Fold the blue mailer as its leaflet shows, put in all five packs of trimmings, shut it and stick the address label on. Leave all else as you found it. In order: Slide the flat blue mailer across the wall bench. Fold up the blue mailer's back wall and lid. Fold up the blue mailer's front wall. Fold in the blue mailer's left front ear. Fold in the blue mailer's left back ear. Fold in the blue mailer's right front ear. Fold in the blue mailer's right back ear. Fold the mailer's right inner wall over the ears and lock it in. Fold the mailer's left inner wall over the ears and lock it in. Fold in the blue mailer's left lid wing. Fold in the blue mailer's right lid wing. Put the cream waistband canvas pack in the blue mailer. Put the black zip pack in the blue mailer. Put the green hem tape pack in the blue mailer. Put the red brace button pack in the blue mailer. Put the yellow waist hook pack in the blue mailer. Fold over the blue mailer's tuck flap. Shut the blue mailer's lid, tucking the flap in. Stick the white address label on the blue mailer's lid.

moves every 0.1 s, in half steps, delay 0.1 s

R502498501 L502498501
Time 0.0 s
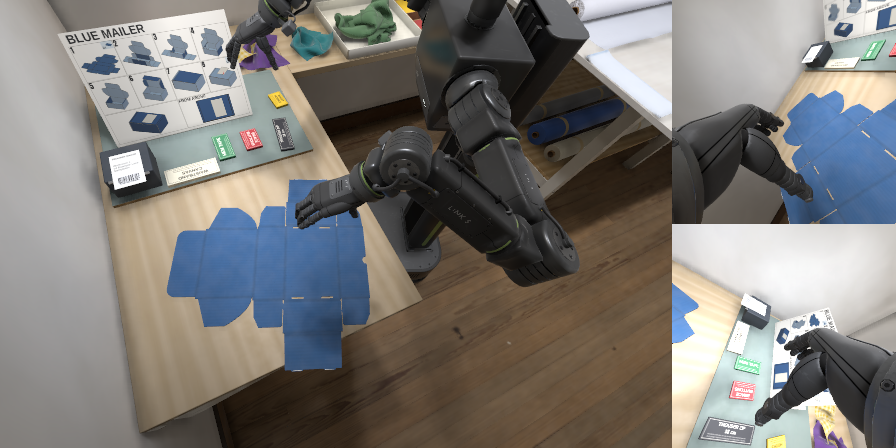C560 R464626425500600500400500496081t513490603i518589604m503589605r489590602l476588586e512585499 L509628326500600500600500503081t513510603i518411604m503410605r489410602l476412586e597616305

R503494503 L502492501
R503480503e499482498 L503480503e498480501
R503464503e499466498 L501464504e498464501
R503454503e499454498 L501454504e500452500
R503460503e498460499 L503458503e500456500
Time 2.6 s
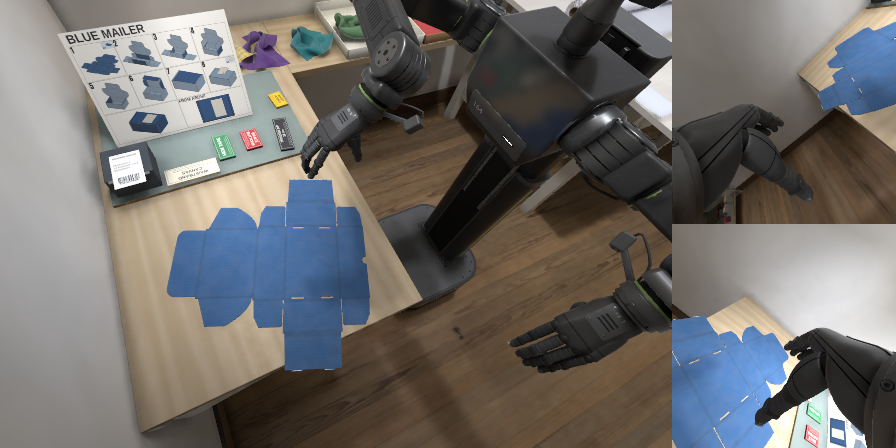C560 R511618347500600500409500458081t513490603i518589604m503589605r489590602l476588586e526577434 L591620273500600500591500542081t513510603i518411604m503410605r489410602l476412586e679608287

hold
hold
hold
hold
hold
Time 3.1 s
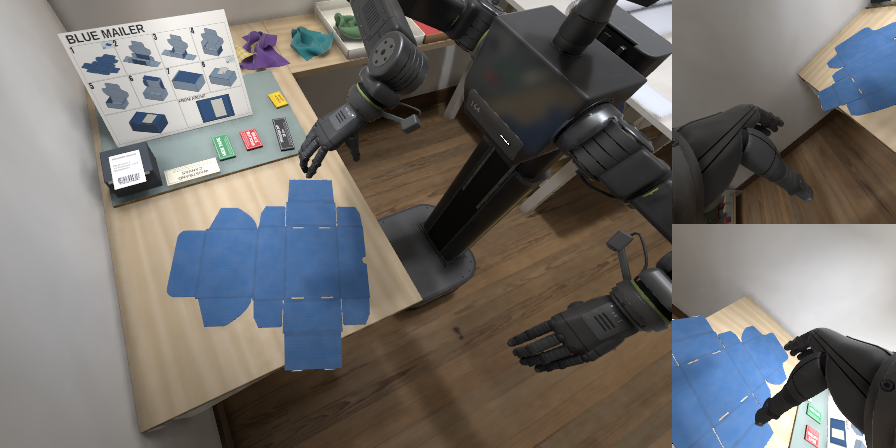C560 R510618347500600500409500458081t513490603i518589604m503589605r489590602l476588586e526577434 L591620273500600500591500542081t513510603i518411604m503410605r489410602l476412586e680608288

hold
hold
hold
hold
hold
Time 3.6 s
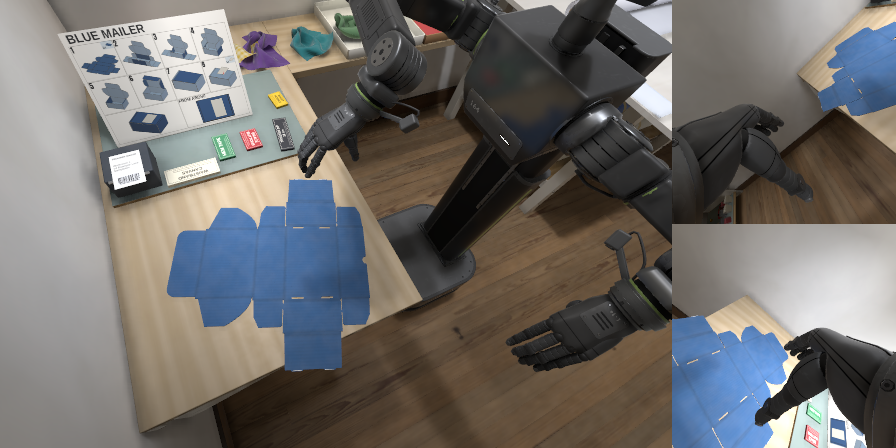C560 R510618347500600500409500458081t513490603i518589604m503589605r489590602l476588586e526577434 L590620274500600500591500542081t513510603i518411604m503410605r489410602l476412586e679608287

Lt504498501i500498499
Lt528480501i501489495m500493499r500498499
Lt548454491i503481490m500483496r499490496l498497498
Lt544432474i504472480m500468486r497480490l495492494
Lt513426461m500470483r497477487l492486488
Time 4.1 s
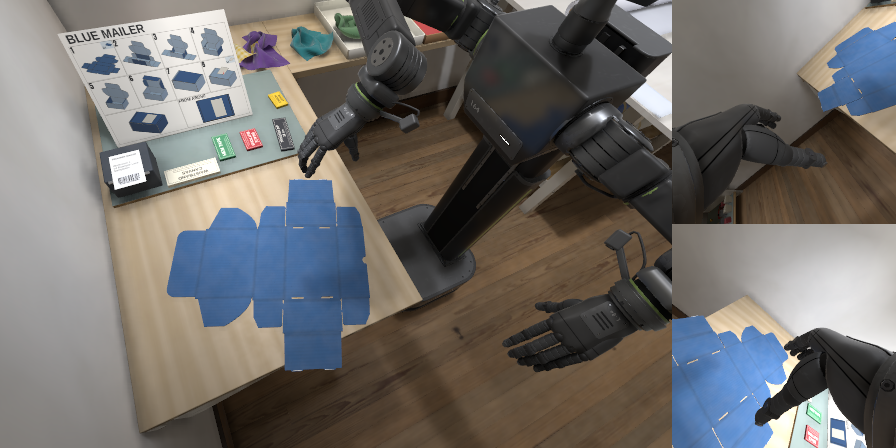C560 R510618347500600500409500458081t513490603i518589604m503589605r489590602l476588586e526577434 L590620274500600500591500542072t552482601i520397598m503398603r489403600l475411585e679608287

Lt487444468i502488488m500484490r497480485l492487487
Lm500493493l495492491
Lt488489494i501499499m500498498
Lt495501504i501503502m500520513r500506505l499500500
Lt494509511i502512510m501567514r502541519l501518511
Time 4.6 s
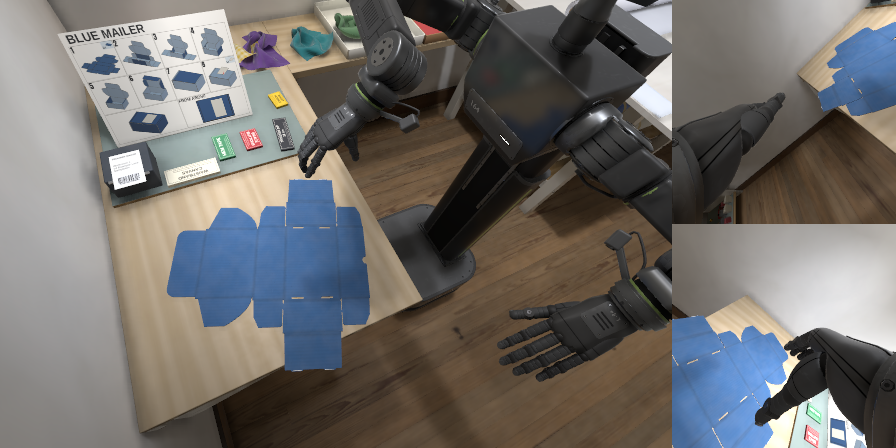C560 R510618347500600500409500458081t513490603i518589604m503589605r489590602l476588586e526577434 L590620274500600500591500542024t549414564i522383586m503374588r485380583l468399575e679608287

Lt488515513i502517513m501589481r505579501l509554508
Lt481516510i501519512m501566451r506577461l513567480
Lt486510505r504546451l510547460
Lt492506502i500507503l507516466
Lt497502500i500503501m500499494r500500491
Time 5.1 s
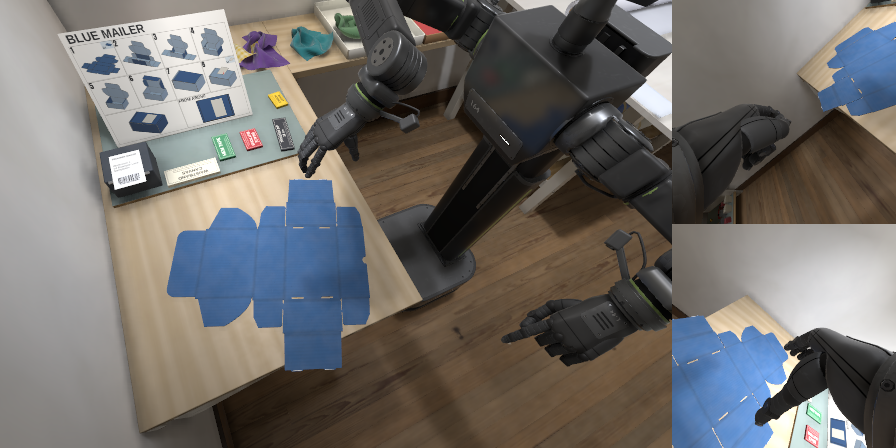C560 R510618347500600500409500458081t513490603i518589604m503589605r489590602l476588586e526577434 L590620274500600500591500542000t529432579i524405601m504466557r492470557l480470555e679608287

Lt499502501m500500498r500499495l501499495
Rt504502501i500502499 Ll500499497
Rt528520501i501511495m500507499r500503499 Lt500501500m500500499r500499497
Rt548545491i503519490m500518495r499510496l498503498
Rt544567474i504528480m500527490r497520490l495506496
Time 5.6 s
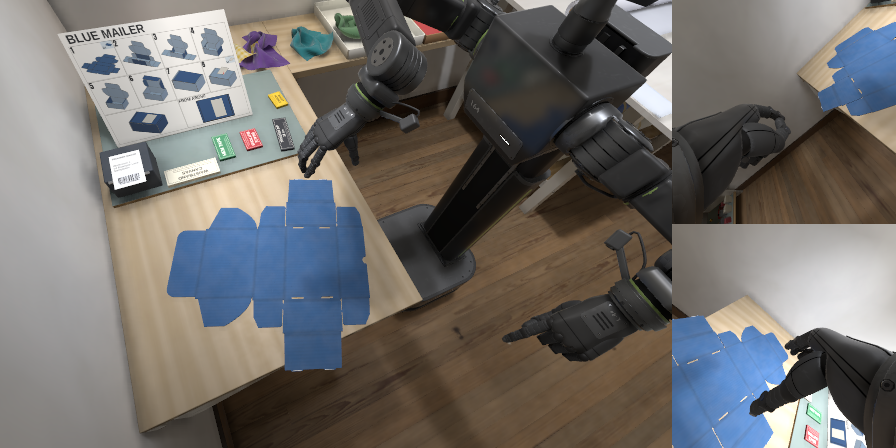C560 R510618347500600500409500458081t530500605i518594602m503594605r489592602l476588586e526577434 L590620274500600500591500542000t528434579i524407602m504466554r492468550l482468546e679608287

Rt513574461m500526487r497523486l492511491
Rt488557467i502512488m500518489r497517488l492513488
Rm500511491r498512490l495508492
Rt489511494i501501499m500504496r499506494
Rt495498505i501498502m500482511r500495504l499500500
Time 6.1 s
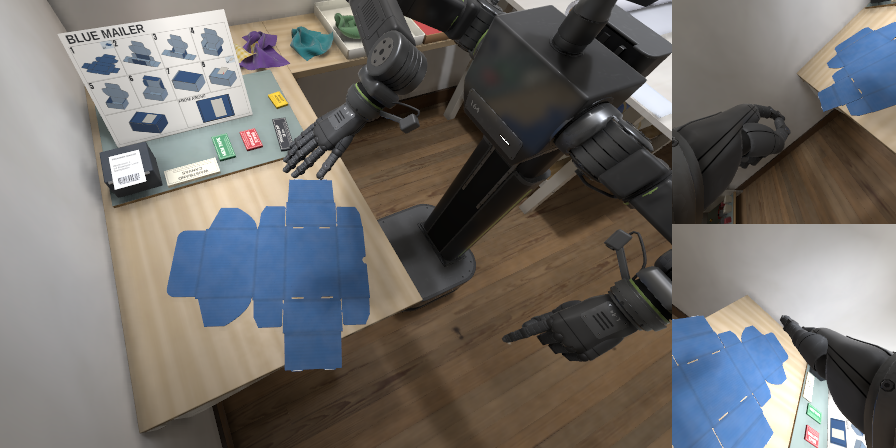C560 R510618347500600500409500458024t551585563i522617586m503626589r485620584l467601574e526577434 L590620274500600500591500542000t527434579i524407602m504466554r492468549l482468546e679608287

Rt494491511i502488510m501433514r503455518l502480512
Rt487485514i502484512m501411481r505419498l509445509
Rt480485511i501481512m501433451r505424463l514433480
Rt484489506i501487507r507458452l510454461
Rt492494502i500491504l507485464
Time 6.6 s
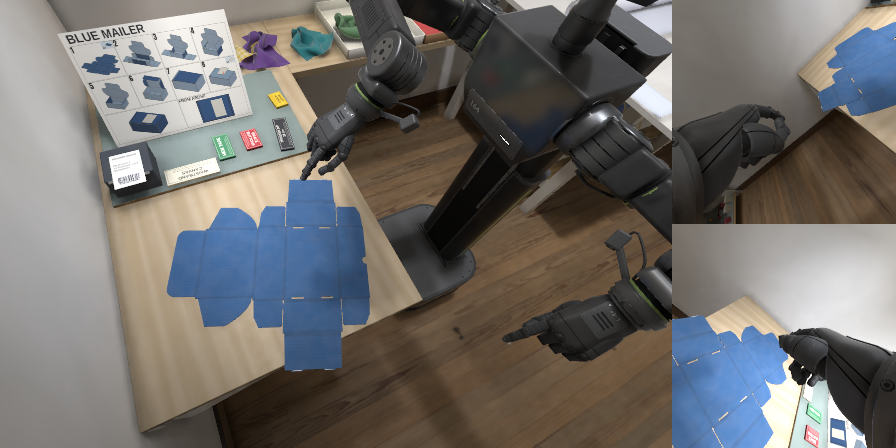C560 R510618347500600500409500458000t532570579i524598600m504533566r492534572l477536572e526577434 L590620274500600500591500542000t527434579i524407602m504466554r492468549l482468546e679608287

Rt498498499m500501494
Rt500498501r499500495l501501495
R502500501499500498500t500499500m500500499r499501496
R510508499495502491500l500500499
R526520490486504475500
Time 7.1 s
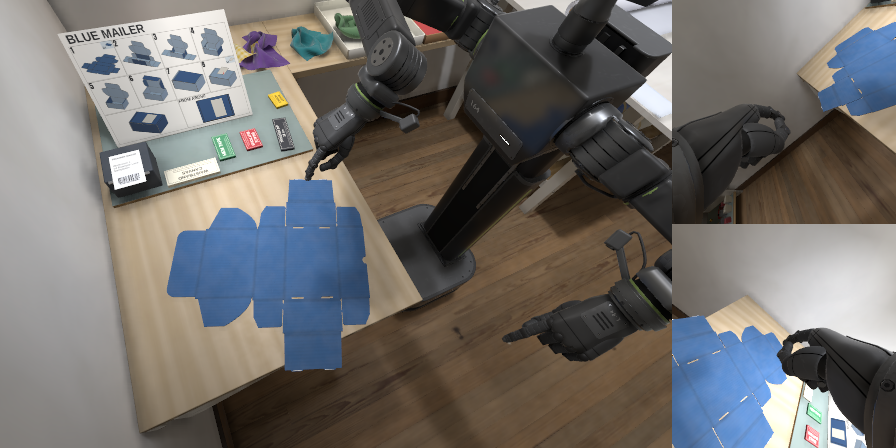C560 R510618347501600500409501458000t528566580i524592602m504534554r491531550l481532546e526577434 L590620274500600500591500542000t527434579i524407602m504466554r492468549l482468546e679608287

R547534482476506453500e488530508
R569540471465512431500e484542515
R587538464456522407500e480556518
R601524455448532382500e477576521
R600500451443546358500e477590528
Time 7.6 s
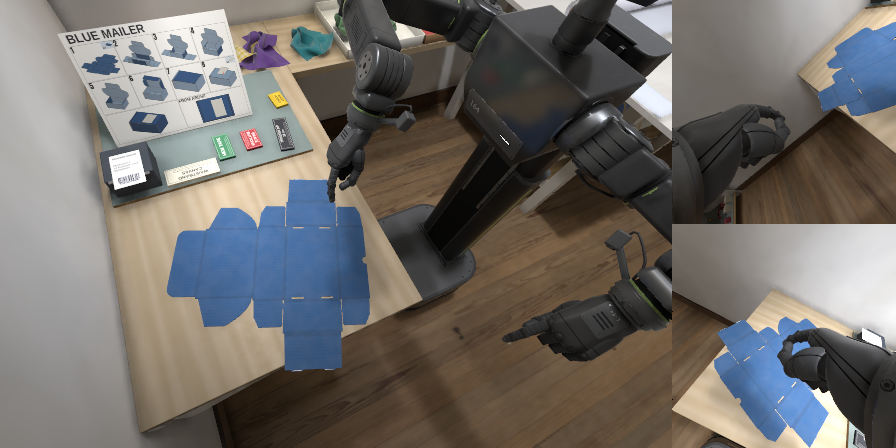C560 R524625340541588477413531463000t528566579i524592602m504534553r491532550l481531546e524584436 L590620274500600500591500542000t527434579i524407602m504466554r492468549l482468546e679608287

R586468451443560337500e480602537
R548438459448574317500e484610544
R495416470454584297500e491618548
R428416488464592281500e500626556
R360444513473596268500e509624566
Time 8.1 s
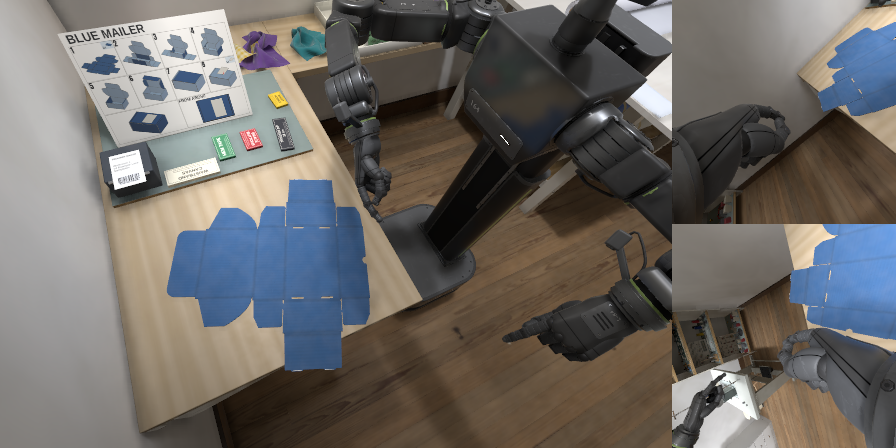C560 R536613329566486427482592466000t528566579i524592602m504534553r491532550l481531546e520603443 L590620274500600500591500542000t527434579i524407602m504466554r492468549l482468546e680608287

R304494542480596258500e520628567
R273560572485596254500e530620572
R272632603487594253500
R299696631489592261500
R347740652490590271500e550590577
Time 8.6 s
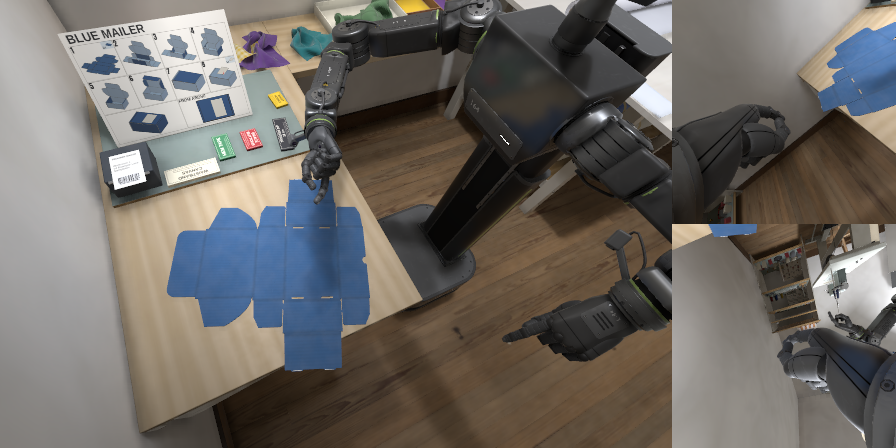C560 R491619340437469429569520430000t528566579i524592602m504534553r491532550l481531546e524627458 L590620274500600500591500542000t527434579i524407602m504466554r492468549l482468546e680608287

R397752666493588289500e552574576
R445740673497584309500e549554573
R482710670500580333500e544534570
R511674657503572357500e536518564
R532638636506562379500e531512553
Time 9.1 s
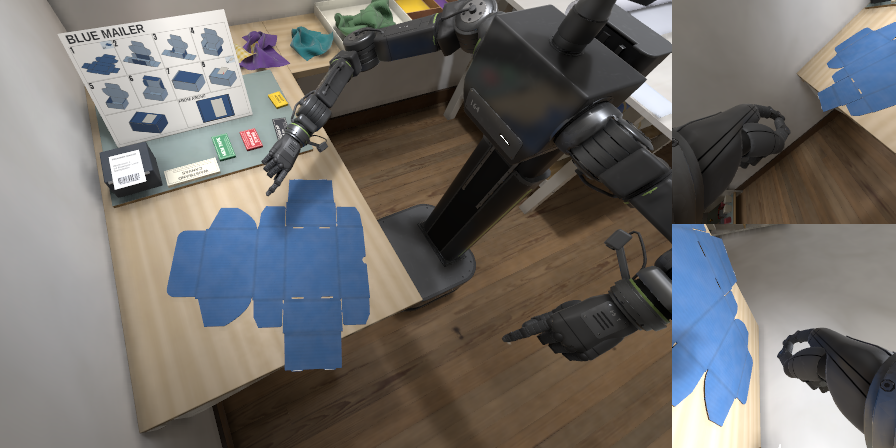C560 R474670375440576474491461408000t528566579i524592602m504534553r491532550l481531546e534641474 L590620274500600500591500542000t527434579i524407602m504466554r492468549l482468546e680608287

R542602613506550402500
R540572586505540425500
R532546559505528448500
R521526535503516470500
hold
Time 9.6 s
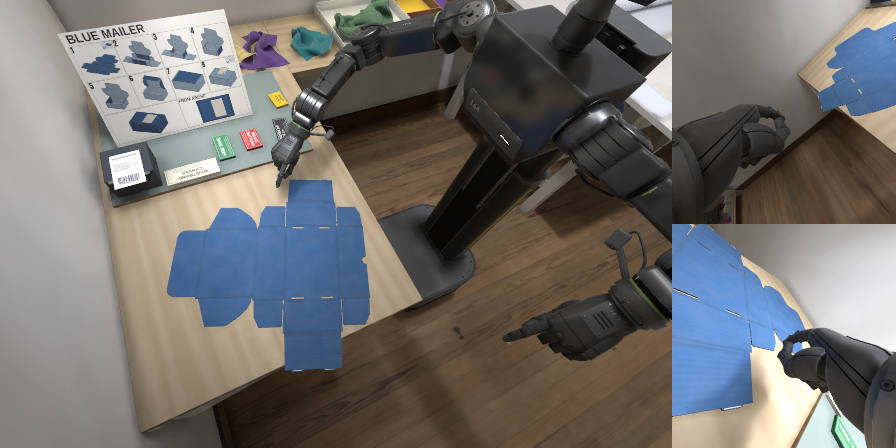C560 R483690396488599488445483418000t528566579i524592602m504534553r491532550l481531546e539643483 L590620274500600500591500542000t527434579i524407602m504466554r492468549l482468546e679608287

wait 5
R502498501
hold
hold
hold
hold
L503502495501498502500
L504506486503494503500
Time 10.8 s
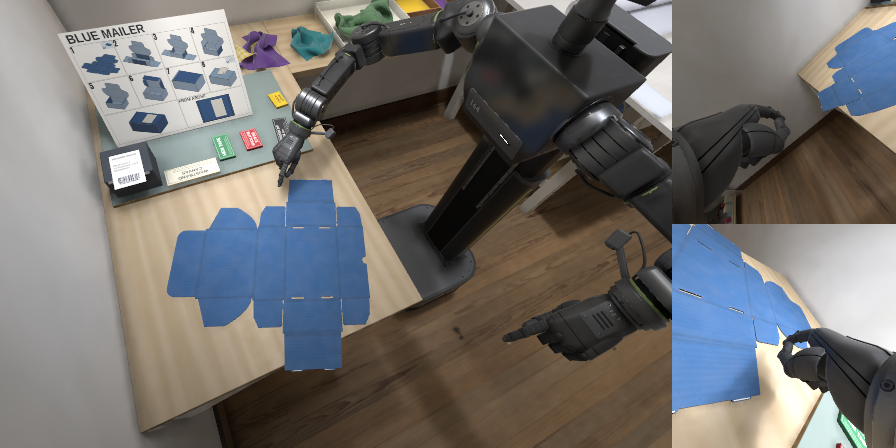C560 R484691397492599489443486419000t528566579i524592602m504534553r491532550l481531546e539642484 L590620274500600500591500542000t527434579i524407602m504466554r492468549l482468546e679608287

L507512473504488505500e506514505
L509518462506482507500e508522506
R502498501 L512526448507476510500e504530507
L511538440510472512500e507538508
L513552431512468513500e503548510
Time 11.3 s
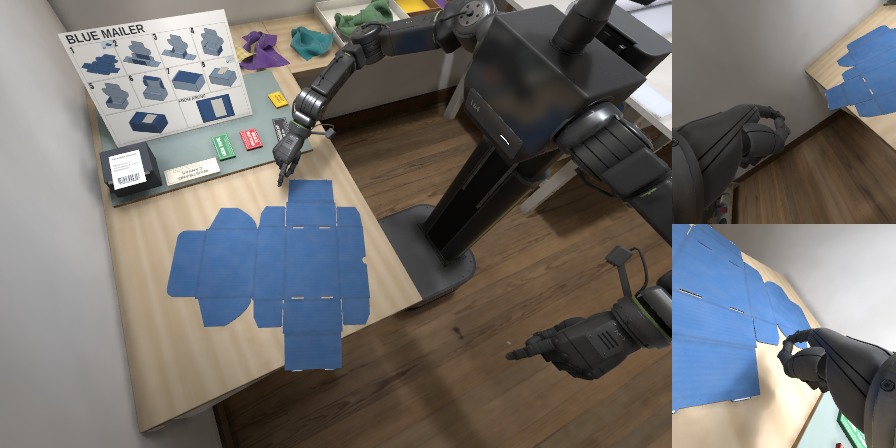C560 R484691397492599489443486419000t528566579i524592602m504534553r491532550l481531546e539642484 L591623267496600504587502550000t527434579i524407602m504466554r492468549l482468546e681611288

L512568428515466514500e502558512
R501498502 L507584427515464516500e496566514
L500602429517464516500e487572512
L487618437519466515500e474582512
L469634451521470515500e462588511
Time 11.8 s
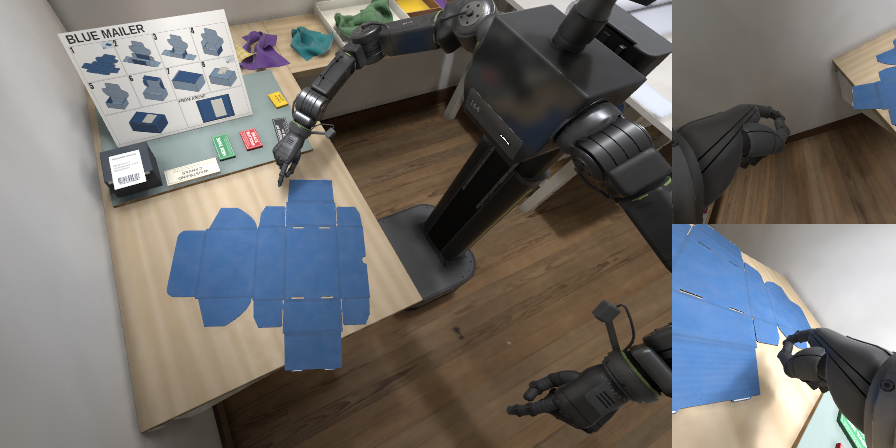C560 R484690397491599489443486419000t528566579i524592602m504534553r491532550l481531546e539642484 L592638252484598513572503570000t527434579i524407602m504466554r492468549l482468546e681623291

L447646470519476513500e447592510
L422650490517482509500e429590509
L395650511515488508500e414586507
L370640533511496507500e397578506
L349626553506502505500e384566503
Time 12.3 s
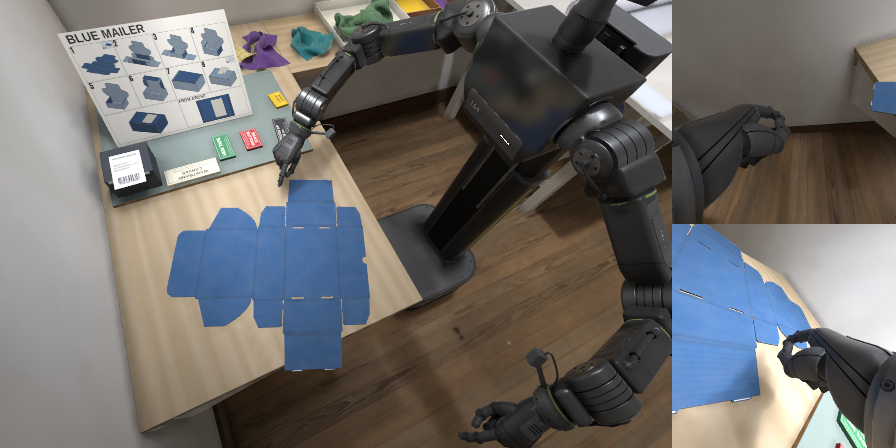C560 R484690397491599489443486419000t528566579i524592602m504534553r491532550l481531546e539642484 L580668246474594524559496581000t527434579i524407602m504466554r492468549l482468546e669641293

L331606571499510504500e373552502
L323584584492518502500e367536502
L319560592484522503500e363520501
L323536592478526502500e365504503
L331514592472530504500e367490502
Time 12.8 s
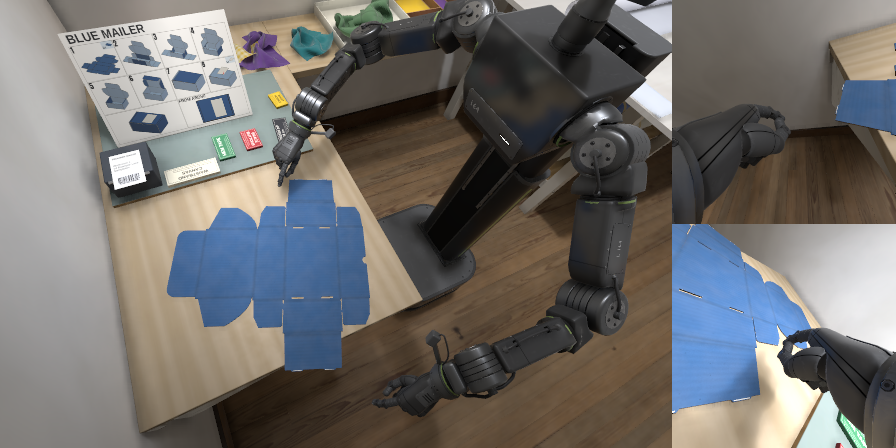C560 R484690397491599489443486419000t528566579i524592602m504534553r491532550l481531546e539642484 L546691260474593526565497576000t527434579i524407602m504466554r492468549l482468546e643652293

L344496586468530503500e374476504
L360482577464530505500e385466505
L376470566462528505500e395460506
L393464553462526505500e406458507
L408460542464524505500e419456508
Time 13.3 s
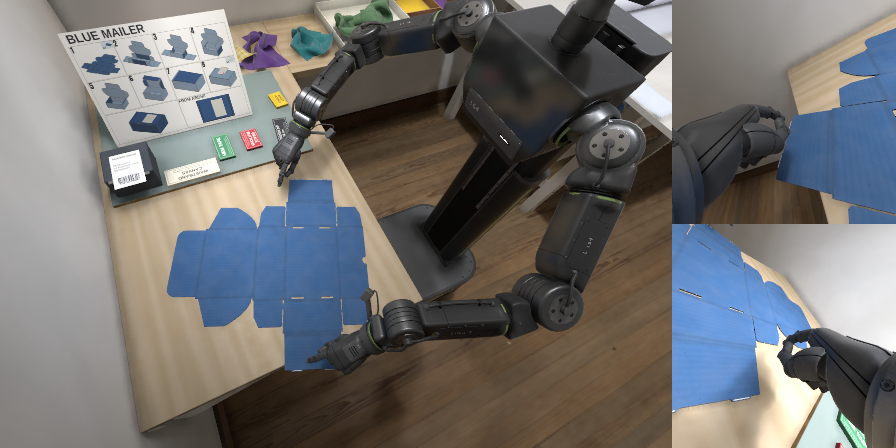C560 R484690397492599489443486419000t528566579i524592602m504534553r491532550l481531546e539642484 L513692277477597510579513559000t527434579i524407602m504466554r492468549l482468546e618647294

L426460532466520504500e433458507
L442462523472516504500e448464507
L457470517478512502500e459472508
L474478510484508503500e472480504
L487486506
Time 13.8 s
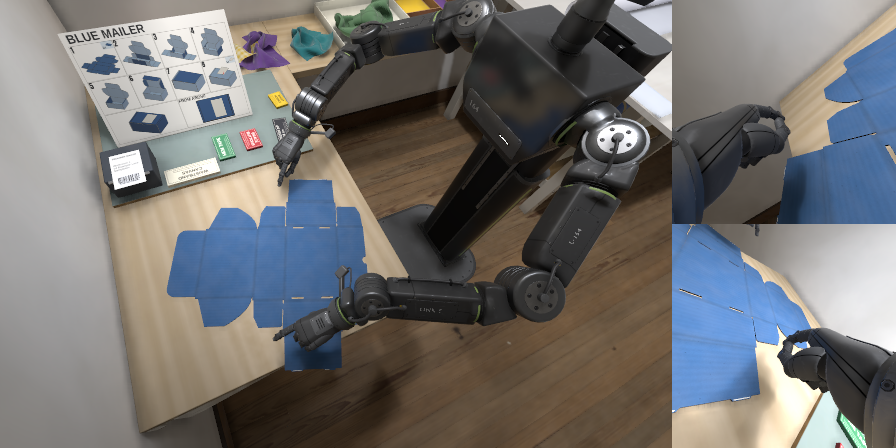C560 R484690397492599489443486419000t528566579i524592602m504534553r491532550l481531546e539642484 L498684283474596491586527543000t527434579i524407602m504466554r492468549l482468546e604639295

hold
L500496500
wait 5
L504498501
hold
hold
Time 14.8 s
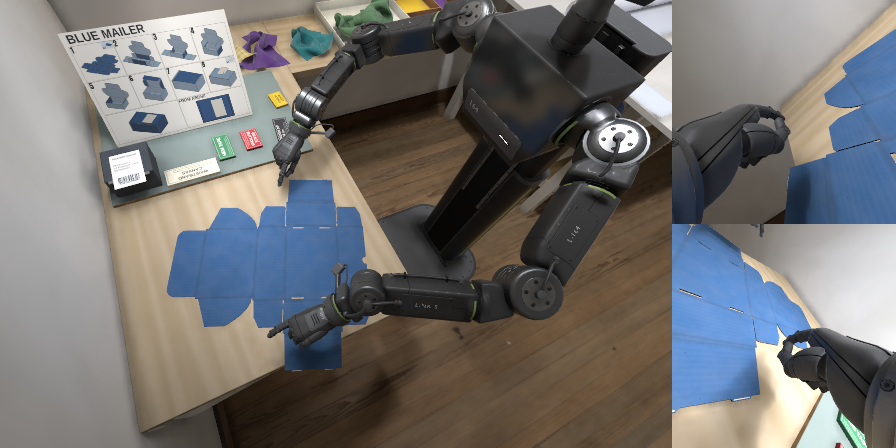C560 R484690397492599489443486419000t528566579i524592602m504534553r491532550l481531546e539642484 L496683283474596488587529540000t527434579i524407602m504466554r492468549l482468546e603637295

hold
R504520501499500498500 L503538503500502500500
R504542501 L503580503
R508558500 L505612503
R508560500 L507614502498500501500
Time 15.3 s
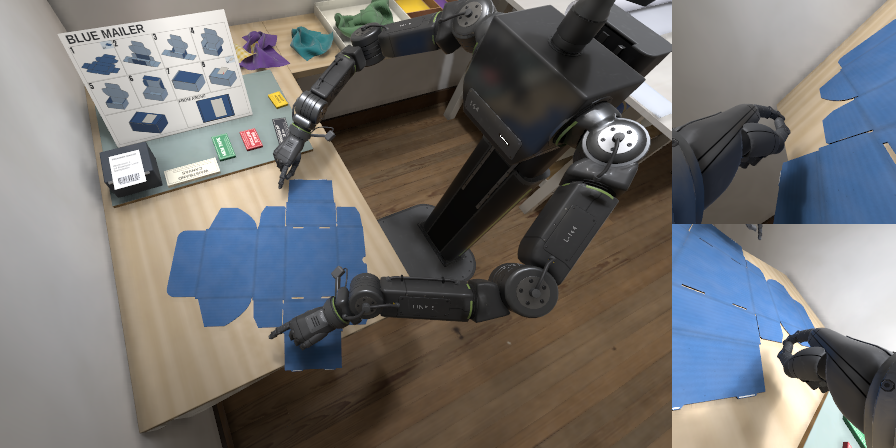C560 R484695397493599489443486419000t528566579i524592602m504534553r491532550l481531546e540643484 L496691283474596488587529540000t527434579i524407602m504466554r492468549l482468546e602640297

R508548500 L509586503
R506534500 L509554503
R504522501 L509530502
R504516501 L506518500
L504512501
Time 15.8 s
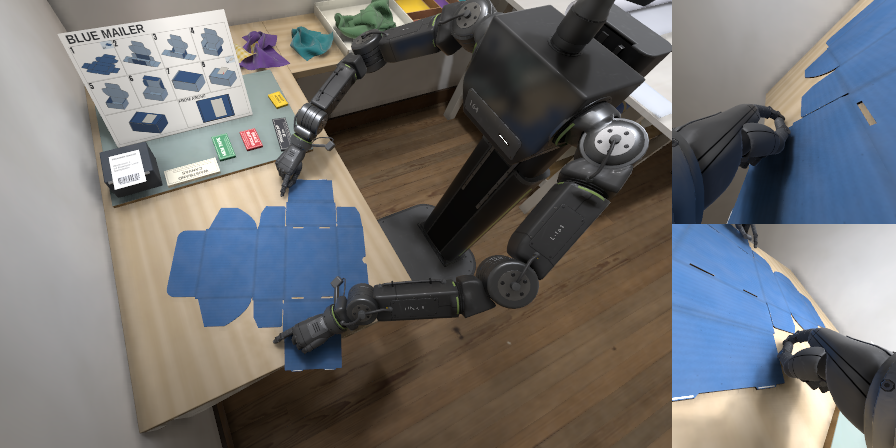C560 R485703397493599488443486419000t528566579i524592602m504534553r491532550l481531546e541647482 L497705284473596487587529540000t527434579i524407602m504466554r492468549l482468546e601647303

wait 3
Li500502501
hold
R502502499
R502504501 L502502501
Li500502501
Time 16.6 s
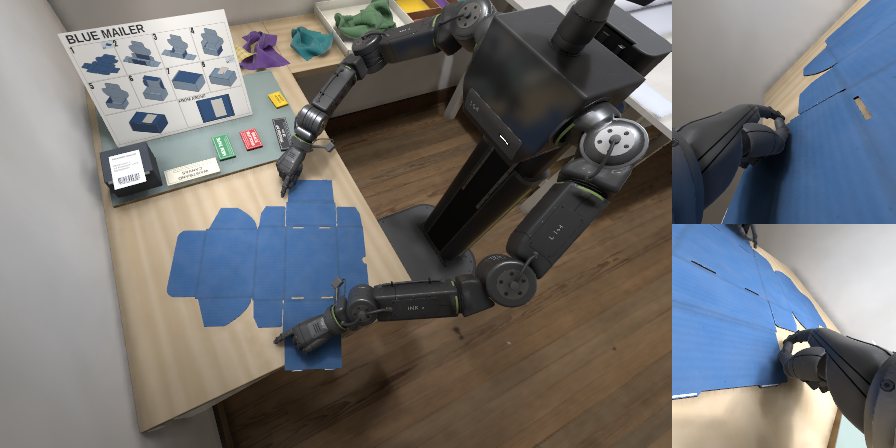C560 R485704397492599488443486419000t528566579i524593602m504534553r491532550l481531546e542648482 L497707284473595487587530540000t527434579i524407602m504466554r492468549l482468546e600647304

hold
Li500503501
R500502500
Ri500498501
Ri500497501 Li500504501
R504502499 L504500499
R512500498 L514500498
R525500501i500497501 L531498499500502500500
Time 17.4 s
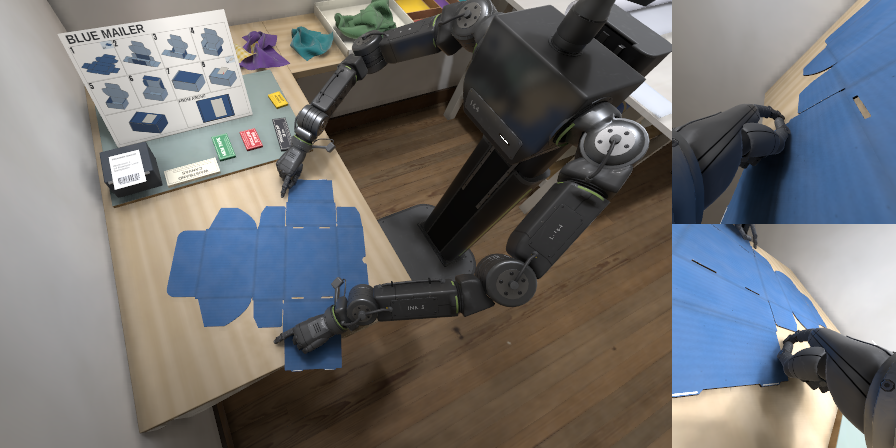C560 R485705397492599488443486419000t528566579i524593601m504534553r491532550l481531546e542648482 L497707284473595487587530540000t527434579i524407601m504466554r492468549l482468546e600648304

R532500509 L554496507501508498500i500504502
R533500519 L576496517503514495500e572492449
R531500526i500496502 L588496524504520493500i500504502
R528500531 L592498529504522493500
R527500534 L593498531504524493500
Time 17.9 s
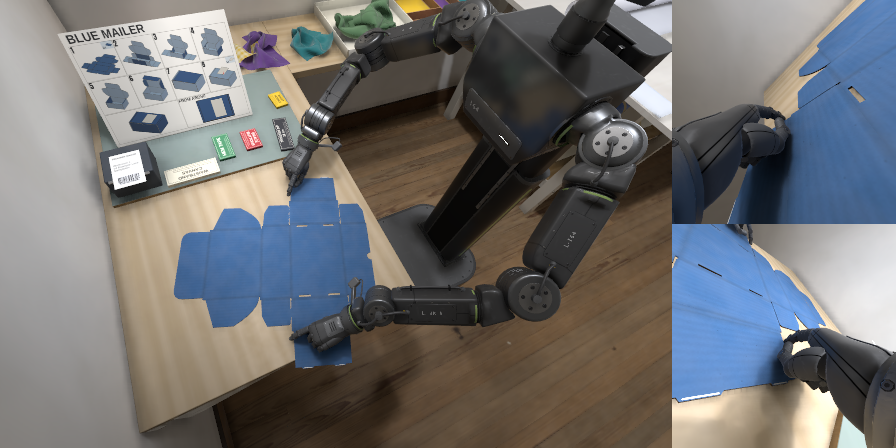C560 R490705399492599488443486419000t528566579i524593601m504534553r491532550l481531546e544648486 L508706285474596489590528534000t527434579i525408602m504466554r492468549l482468546e612647296

R525500534 L591498533504524493500
R526500532i500496501 L589496534502524493500i499502500
R526502532 L589498532503524491500
R528502531 L587498533502524491500
R530502531i500496501 L586500535502524491500
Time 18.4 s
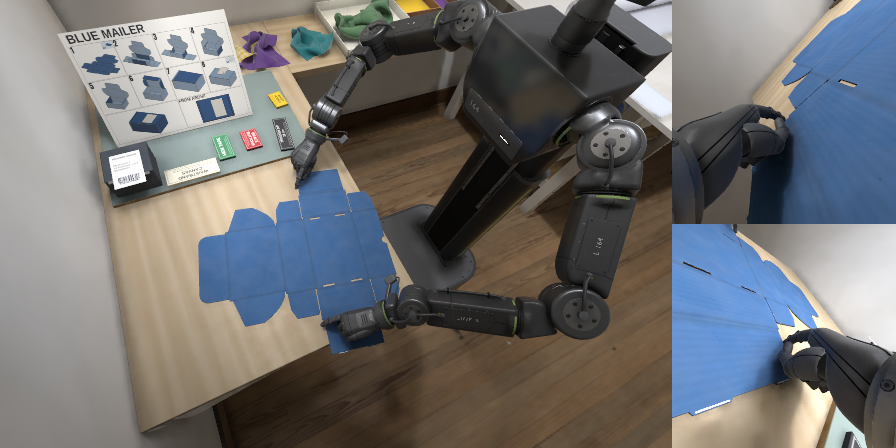C560 R495705406492599488443486419000t528566579i524593602m504534553r491532550l481531546e548645493 L526705292477597494595524519000t527434579i524409602m504466554r492468549l482468546e629643288

R530500531 L584498537502522493500
R531500528 L584498537502522493500
R531500528 L584500537502522491500
R531500528i500496502 L584500536502524491500e545456482
R531500528 L582500538502524491500
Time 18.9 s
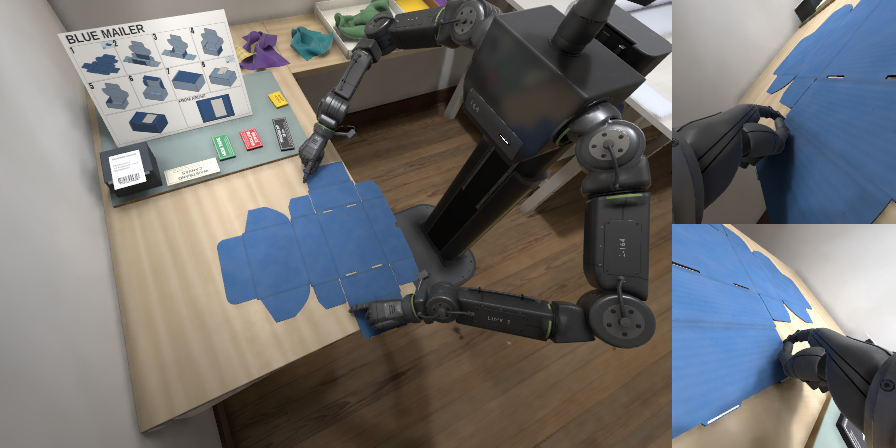C560 R501704412492599488443486419000t528566579i524592602m504534553r491532550l481531546e551642499 L544705299481598498598519504000t527434579i524408602m504466554r492468549l482468546e642636284

R531500526 L580500537502522491500i501503501
R522500518 L556498527
R509494510500498500500 L527494515501512496500i501504502
R486468502498484501500i500497501 L499470496502520501500
R470444497495472504500 L482444480502530506500
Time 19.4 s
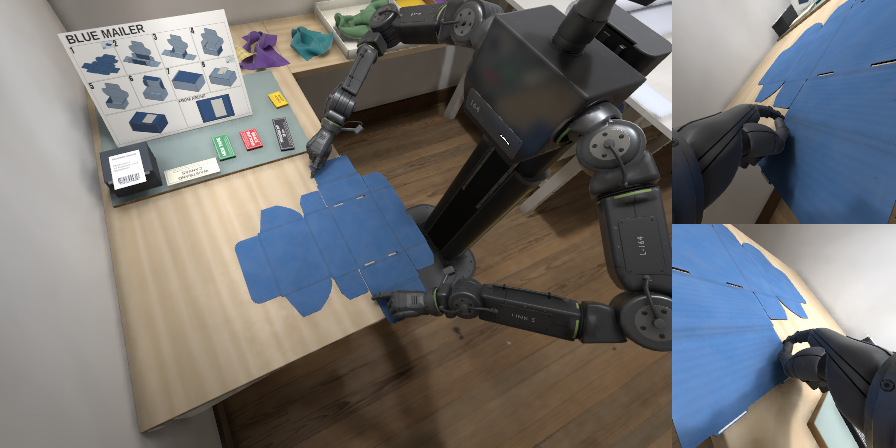C560 R506704416492599488443486419000t528566579i524591603m504534553r491532550l481531546e554639503 L557705305485599501598515491000t527434579i524408602m504466554r492468549l482468546e649629281

R472446496495474504500i500501499 L479446479502526506500i500501500
R483464499i500503499 L488464487i500498499
Li500497499
hold
hold
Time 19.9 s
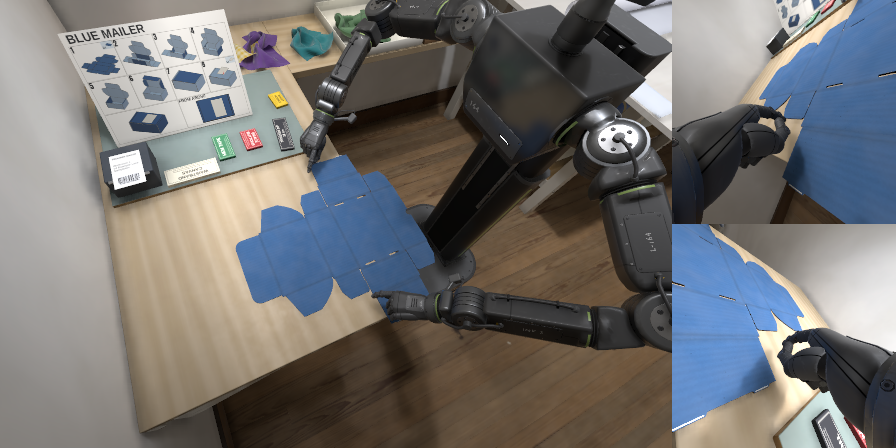C560 R502696415492599485455483413000t528566579i524591602m504534553r491532550l481531546e550632504 L554697302483598504596517477000t527434579i525409602m504466554r492468549l482468546e647621279

hold
Lt501500500i500498499m500500501
Lt508496499i499490495m500503513r500501504l500500501
Lt515490495i498484491m500483543r499498529l500502511
Lt517484490i498477484m499437548r496464551l494486536
Lt512483484m499407518r494415531l486447536
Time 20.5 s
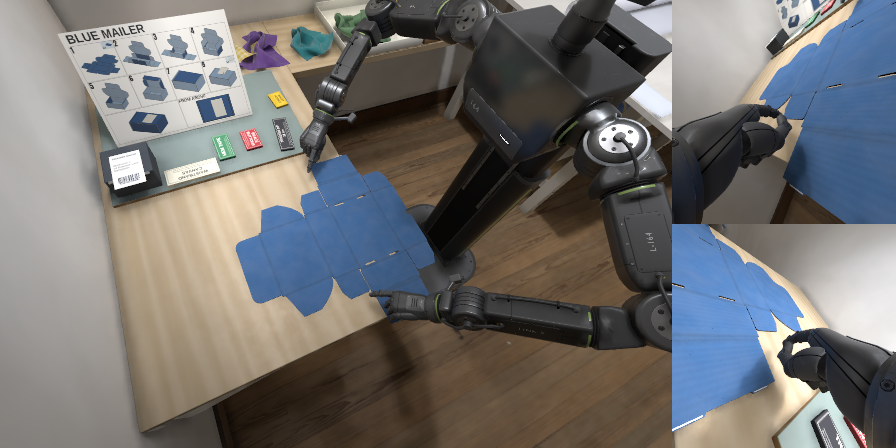C560 R502696415492599485455483413000t528566579i524592602m504534553r491532550l481531546e550632504 L554697302483599504596517477000t535430579i524398598m504468571r492471558l482469549e647621279

Lm499426493r495417506l482432515
Lt499493491m500465483r497450485l489444490
Lt498496496i500499499m500490491l498477488
Lt499499499m500494494r499492493l502493494
R514498498500498500500 L497502497501504502500r500495495l501496496
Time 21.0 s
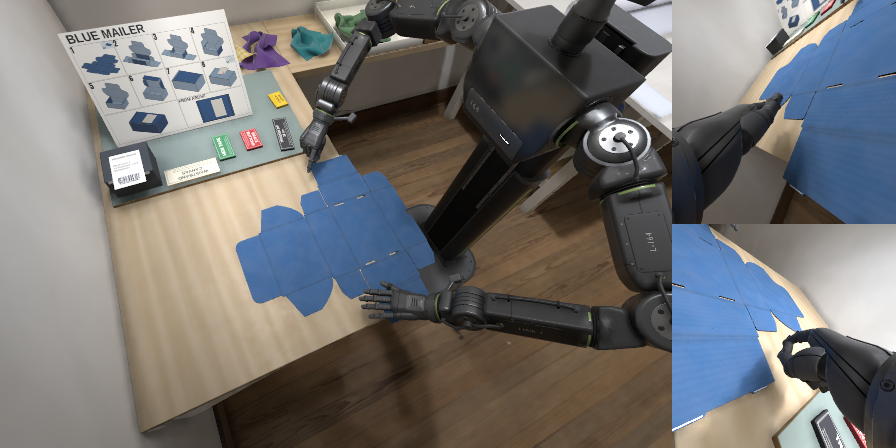C560 R502696415492599485455483413000t528566579i524592602m504534553r491532550l481531546e550632504 L554697302483598504596517477021t547413562i523382585m504376590r486384588l466401576e647621279

R533496490502492499500 L489506491501508504500t500501501i500499499r500496496
R550494485504488499500 L482508482502512506500m500499499
R559492482504484499500 L476510476502512508500
R574490476506480498500 L467514466502516508500i500500499
R591490471505476496500 L456520457503520511500
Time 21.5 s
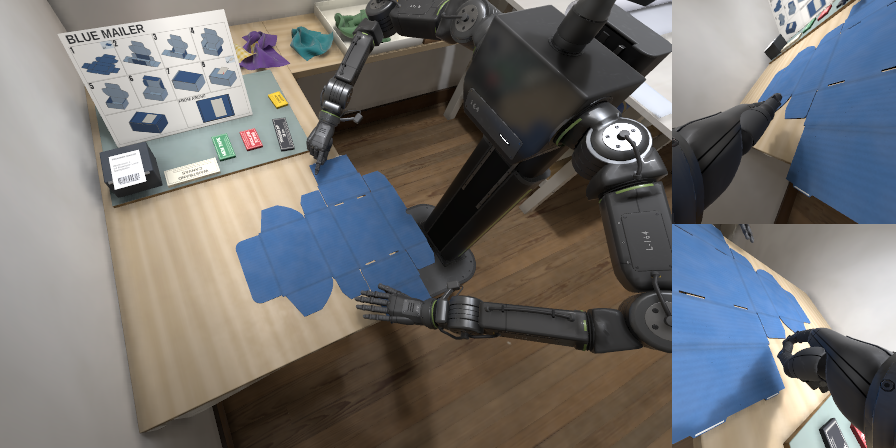C560 R508695413493599486460484410000t528566579i524592602m504534553r491532550l481531546e550632504 L552698300481598506594520471024t546413562i523381584m504371586r485378582l467397572e643620278

R607488466507472496500 L451524454506524515500
R613488464507470496500 L448524453507526517500i500497496
R614492456510472497500 L448524453507526517500
R613498445510476497500 L446526453507526517500
R610502436511480497500 L448528457506526515500
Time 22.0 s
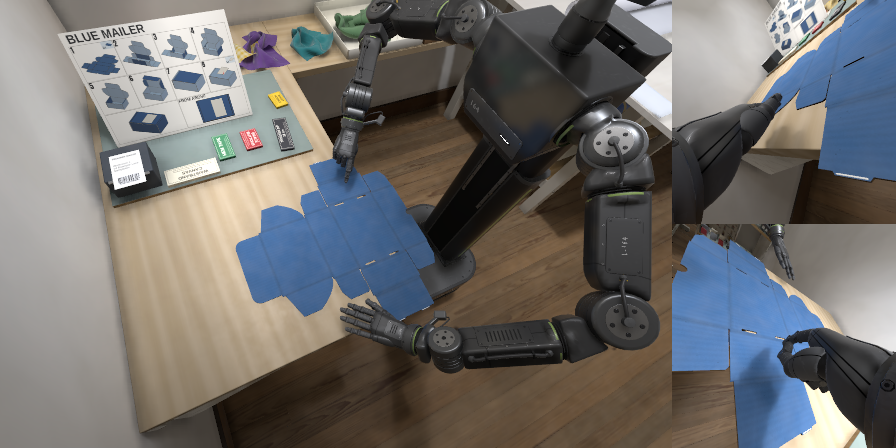C560 R529693406498600490477490403000t528566579i524592602m504534553r491532550l481531546e551634503 L541703290475596514586529457024t546413562i522382585m504371586r485378582l467397572e636634283

R610506428511482497500 L447530462504524513500i500501500
R598520431511486497500 L451536475503518510500i500498497
R582538440510490499500 L452542487500514506500
R560550457 L462540499499508502500
R534550475502496499500 L476524505
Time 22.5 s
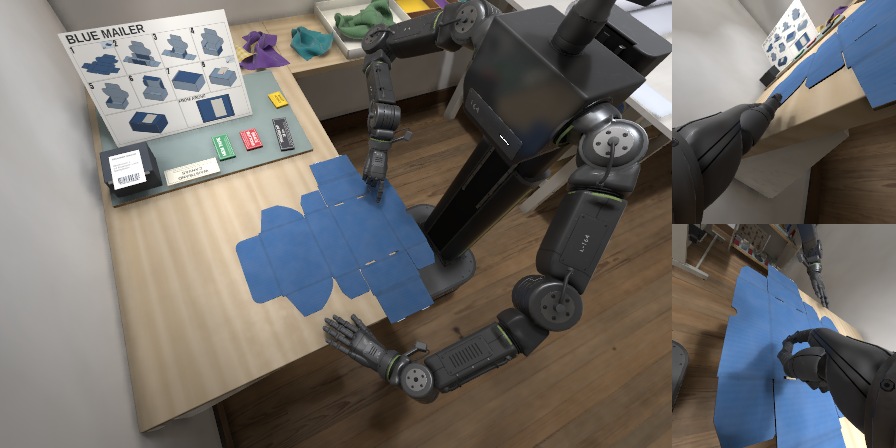C560 R550697392500600499489499401000t528566579i524592602m504534553r491532550l481531546e550650491 L530710283469592523575538446024t546413562i522383585m504371586r485378582l467397572e613645294

R514538490 L492510507
R506522498
hold
hold
L489498514499502498500
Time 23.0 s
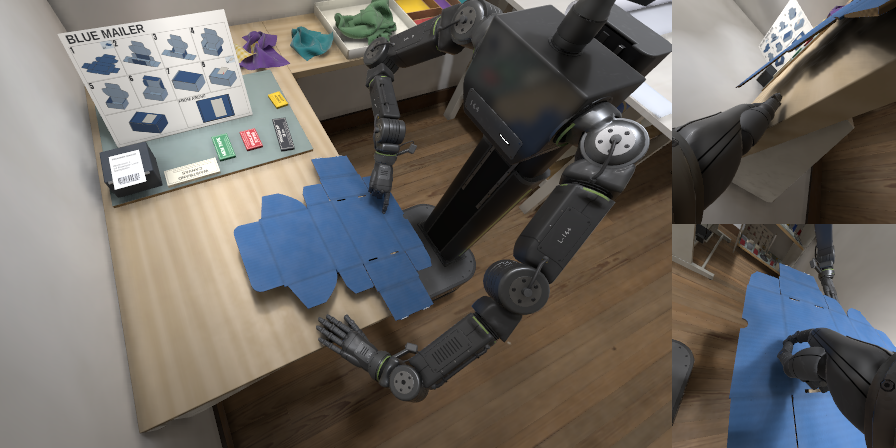C560 R555704389501600499491499400000t528566579i524593602m504534553r491532550l481531546e553655487 L527714284469592523574538444024t546413562i522382585m504371586r485378582l467397572e604646300

L469498543500506500500i500501500
Ri500500499 L448496572500510500500i500498497
L436496592500512500500
L433496597500512500500i501496495
Ri500499500 L432496595500512500500i501497496
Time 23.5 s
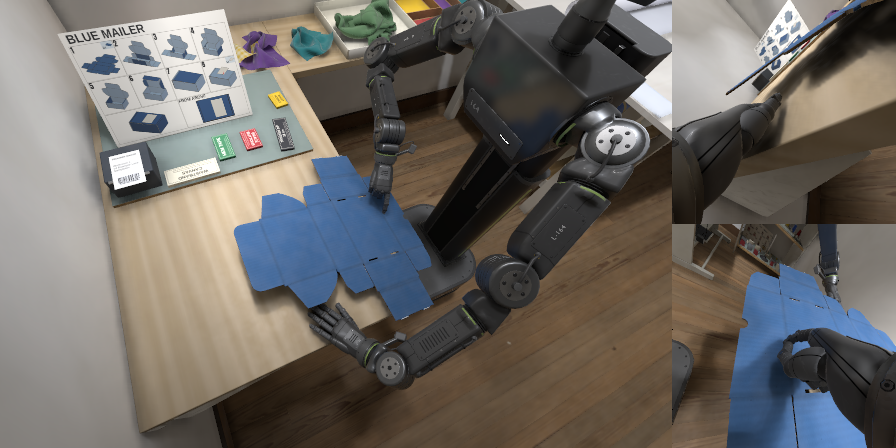C560 R555704389501600499491499400000t528566579i524593601m504534553r491532550l481531546e553655487 L519714293471592524571538441024t546413562i522382585m504371586r485378582l467397572e599646304

L444496586498510501500
L466496569i500501500
R501492496496512501500i500499501 L488494545
R501474483486534502500i500497502 L501494523i500498497
R499460469476556503500i499498501 Li500496495
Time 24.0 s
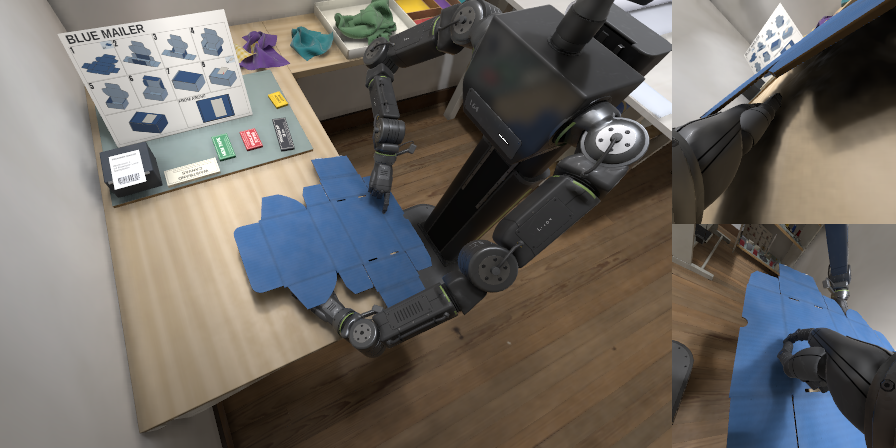C560 R554704389501600498490498401000t528566579i525593601m504534553r491532550l481531546e553655487 L509713310473593525567537436023t546413562i522383586m504371586r485378582l467397572e593647310

R494458460469570501500i500500501e569556486 L504498505i501496494
R490470453468576503500i500501500e586572466 Li501497496
R489490443471580507500e606584441 Li500501500
R490512438474576510500e617584423
R491536440478568511500e614570420 Li500497497
